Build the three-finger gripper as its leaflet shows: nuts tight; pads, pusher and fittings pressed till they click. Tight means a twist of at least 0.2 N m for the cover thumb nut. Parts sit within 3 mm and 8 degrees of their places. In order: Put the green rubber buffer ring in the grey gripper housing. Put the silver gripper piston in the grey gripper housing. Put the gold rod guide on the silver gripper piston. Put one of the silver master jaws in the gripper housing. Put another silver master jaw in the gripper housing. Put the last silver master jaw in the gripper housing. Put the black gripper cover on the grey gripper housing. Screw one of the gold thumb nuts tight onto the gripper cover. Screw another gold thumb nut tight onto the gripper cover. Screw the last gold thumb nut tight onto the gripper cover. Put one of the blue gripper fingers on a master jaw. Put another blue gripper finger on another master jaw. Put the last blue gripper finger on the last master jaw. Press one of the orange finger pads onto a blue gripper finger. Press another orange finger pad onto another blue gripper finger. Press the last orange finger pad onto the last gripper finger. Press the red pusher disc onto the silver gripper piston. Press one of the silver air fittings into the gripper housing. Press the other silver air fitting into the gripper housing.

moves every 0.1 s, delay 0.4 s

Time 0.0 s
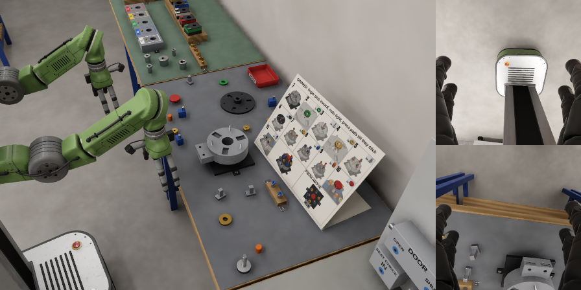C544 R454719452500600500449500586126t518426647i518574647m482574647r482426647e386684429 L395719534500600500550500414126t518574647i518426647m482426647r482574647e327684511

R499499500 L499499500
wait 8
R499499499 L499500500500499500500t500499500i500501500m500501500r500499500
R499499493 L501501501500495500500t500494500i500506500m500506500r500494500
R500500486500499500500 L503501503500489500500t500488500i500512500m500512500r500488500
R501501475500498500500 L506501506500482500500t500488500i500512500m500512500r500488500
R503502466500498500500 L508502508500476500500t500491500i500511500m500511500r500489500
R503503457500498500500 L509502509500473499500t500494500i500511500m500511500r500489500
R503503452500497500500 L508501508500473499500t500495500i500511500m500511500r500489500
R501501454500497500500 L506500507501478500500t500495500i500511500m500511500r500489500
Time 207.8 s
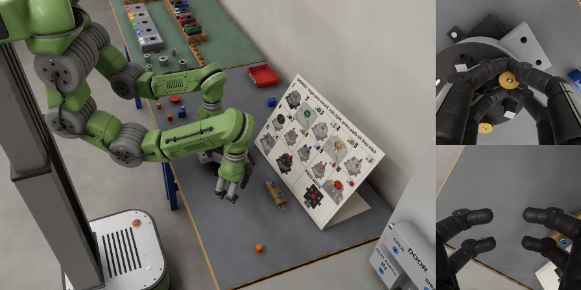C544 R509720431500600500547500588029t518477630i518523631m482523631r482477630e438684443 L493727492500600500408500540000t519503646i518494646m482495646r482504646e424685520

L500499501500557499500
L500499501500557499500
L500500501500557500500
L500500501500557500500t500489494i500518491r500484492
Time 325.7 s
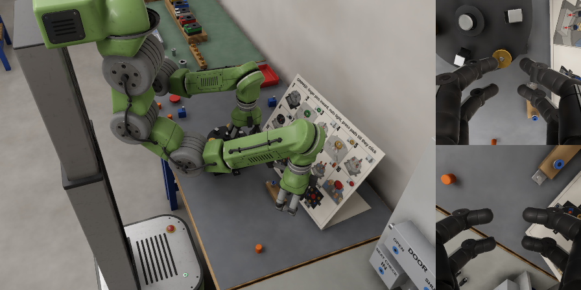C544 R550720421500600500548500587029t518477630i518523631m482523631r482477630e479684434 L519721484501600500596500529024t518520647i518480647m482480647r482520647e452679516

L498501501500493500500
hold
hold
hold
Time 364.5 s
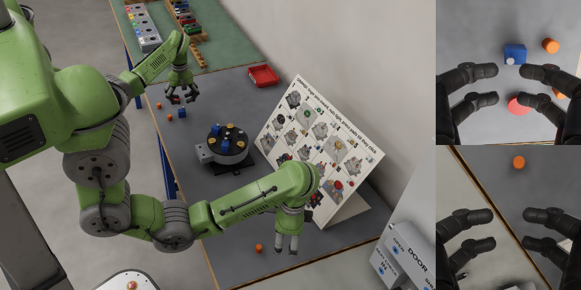C544 R542726394500600500514500599029t518477630i518523631m482523631r482478630e471691381 L462737557500600500403500477021t518518630i518482631m482482630r482518631e415680496

L498504499
hold
hold
L500499500
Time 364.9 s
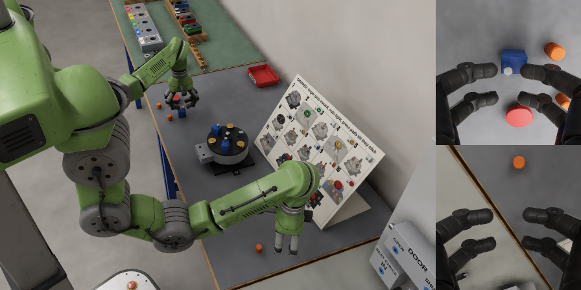C544 R542726394500600500514500599029t518477630i518523631m482523631r482478630e471691381 L461743557500600500403500477022t518519630i518481631m482481630r482519631e414681496

L500499501
hold
hold
hold
Lt500495500i500505500m500505500r500495500
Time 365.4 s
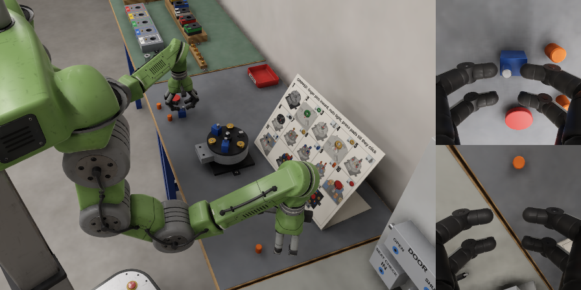C544 R542726394500600500514500599029t518477630i518523631m482523631r482478630e471691381 L461743557500600500403500477022t518519630i518481631m482481630r482519631e414682496

hold
Li500505500r500495500
Lt500497500i500505500m500505500r500495500
Li500505500m500505500r500495500
Lt500497500i500505500m500505500r500495500
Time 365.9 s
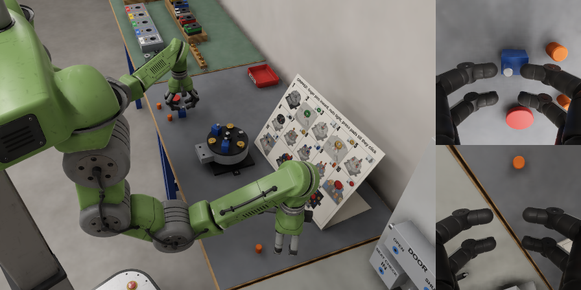C544 R542726394500600500514500599029t518477630i518523631m482523631r482478630e471691381 L461743557500600500403500477021t518518630i518482631m482482630r482519631e414681496

Lt500497500i500505500m500505500r500495500
Lt500501500i500500499m500505500r500495500
Lm500505500r500495500
Lt500498498i500505497m500503498r500496497
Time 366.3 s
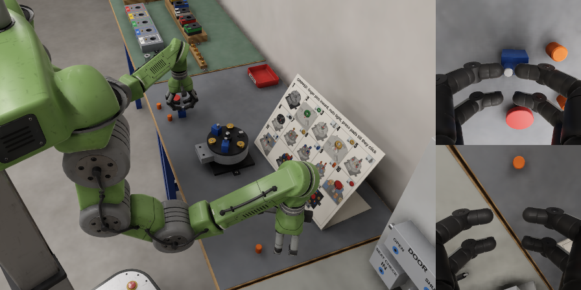C544 R542726394500600500514500599029t518477630i518523631m482523631r482478630e471691381 L461743557500600500403500477010t518513630i518488631m482488630r482512631e414681496

Lt500491495i500513493m500509493r500490492
Lt500487493i500520488m500516488r500484487
Lt500487492i500520487m500517488r500483487
L499496499t500487492i500520487m500517488
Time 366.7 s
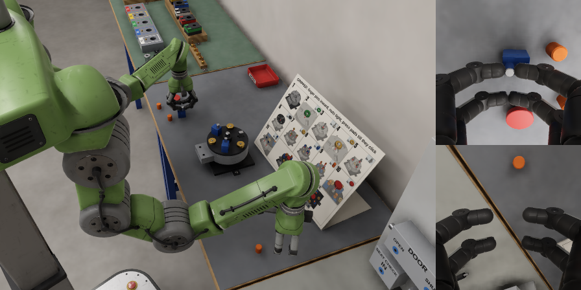C544 R542726394500600500514500599029t518477630i518523631m482523631r482478630e471691381 L461743557500600500403500477009t518513631i518489631m482493631r482507631e414681496

L499491498500501500500r500483489
L501486496500505500500
L504483492500512500500
L510482485500521500500
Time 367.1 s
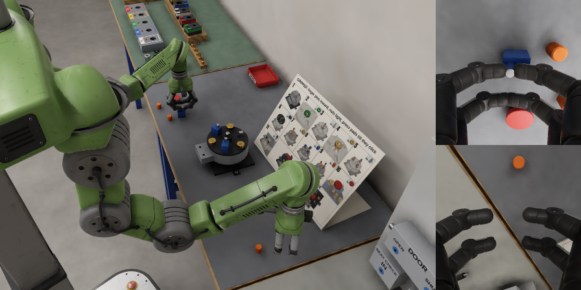C544 R542726394500600500514500599029t518477630i518523631m482523631r482478630e471691381 L461743557500600500403500477005t519511630i518491630m482495629r482505629e414681496

L516482478500530500500
L520483473500536500500
L523485472500539500500
L524486472500540501500
